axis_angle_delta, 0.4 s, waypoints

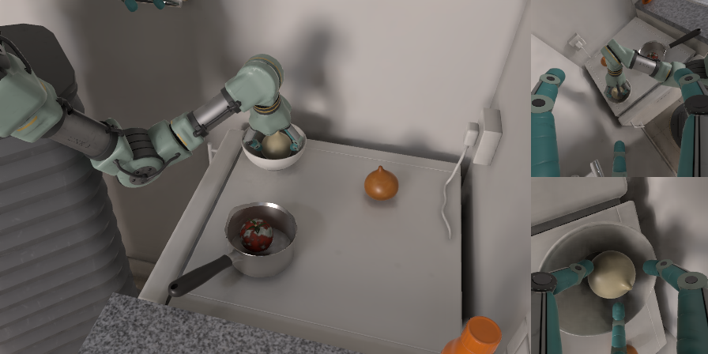R 582 -116 9, 33 29 -90, 94 -12 31, 74, tips 0 -46 146, 38 21 146, -41 22 147. L 398 4 352, 39 -66 -65, -86 -51 1, 142, tips 0 82 147, 71 -41 147, -71 -41 147. Camera 103 -917 739, 36 64 -68, 87 -49 -1

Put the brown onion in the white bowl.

right position: 1.4 -7.0 5.2; rotation: 0.30 -0.15 -0.94 10.5; gripper: 7.5; thumb: 0.0 0.1 0.0; index: 0.1 0.2 0.0; middle: 0.1 0.0 0.0
left position: 0.0 0.0 0.0; rotation: 0.33 -0.94 0.08 0.1
